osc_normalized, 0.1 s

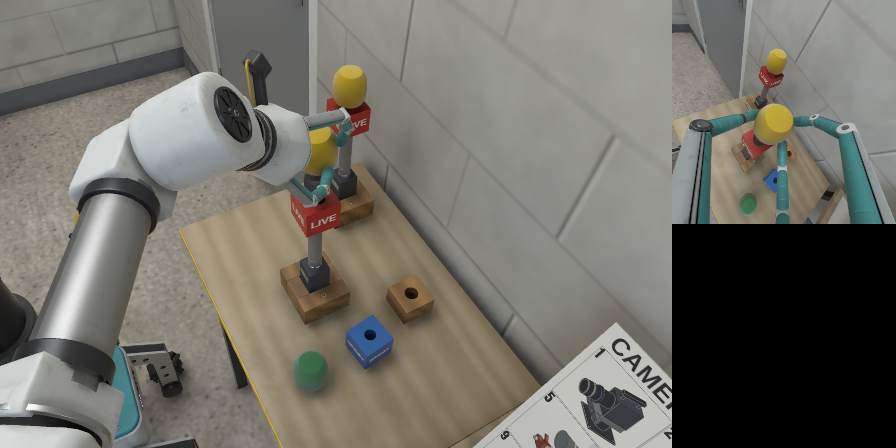R 539 -176 364, 61 41 -68, 56 -83 1, 50, tips 0 -49 202, 20 9 200, -21 9 199. Camera 305 -649 864, 30 56 -77, 90 -43 3

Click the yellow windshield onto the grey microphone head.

[-0.001, 0.001, -0.005, 0.000, 0.000, 0.000, 0.60, 0.000, 0.000, 0.000, 0.000, 0.000, 0.000, 0.000, 0.000, 0.000]
